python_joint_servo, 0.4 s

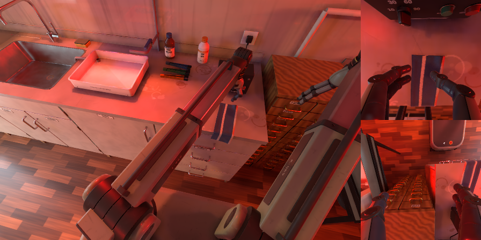R joints 26 114 166 0 -114 -116, 531 -410 1155, 0 0 -100, 0 100 0, 126, tips 0 -75 146, 12 74 147, -12 74 147. L joints -24 95 246 0 -95 110, 655 -100 974, 0 1 -100, -7 -100 -1, 37, tips 0 27 145, 12 -27 146, -12 -27 146. Torso joints 655. Camera 31 14 1615, 56 12 -82, 21 -98 0
right.servo_j([0.461, 1.984, 0.166, 0.000, -1.985, -2.032])
right.gripper.move(0.126)
right.move_thumb(0.000, -0.075, 0.146)
right.move_index(0.012, 0.074, 0.147)
right.move_middle(-0.012, 0.074, 0.147)
left.servo_j([-0.422, 1.652, 0.246, -0.005, -1.660, 1.922])
left.gripper.move(0.037)
left.move_thumb(0.000, 0.027, 0.145)
left.move_index(0.012, -0.027, 0.146)
left.move_middle(-0.012, -0.027, 0.146)
torso.move(0.655)

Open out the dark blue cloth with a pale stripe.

left.servo_j([-0.431, 1.612, 0.248, -0.022, -1.622, 1.930])
left.gripper.move(0.034)
left.move_thumb(0.000, 0.026, 0.146)
left.move_index(0.012, -0.025, 0.146)
left.move_middle(-0.012, -0.025, 0.146)
